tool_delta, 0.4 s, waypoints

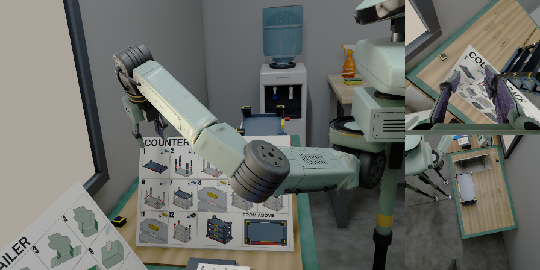R -164 328 943, -1 88 47, 83 -25 50, 50. Base. Camera 627, -2 33 94, 100 7 0

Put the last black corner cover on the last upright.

R494380526514485548500 B500500500
